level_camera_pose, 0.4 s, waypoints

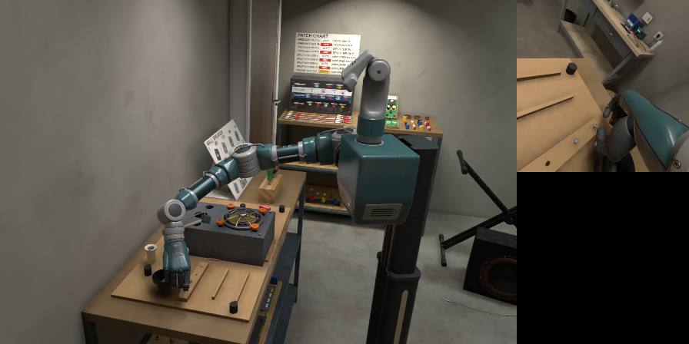R -202 785 1030, 1 100 0, 29 -1 -96, 10, tips 17 29 106, 18 65 107, 6 43 74, -10 40 66, -22 39 60. Base. Camera 836, 1 37 93, 100 -2 0
R450696508501600500529499404010t500500500i500500500m500500500r500500500l500500500 B500500500

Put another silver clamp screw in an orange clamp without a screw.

R450702508501600500529500404010l500500499
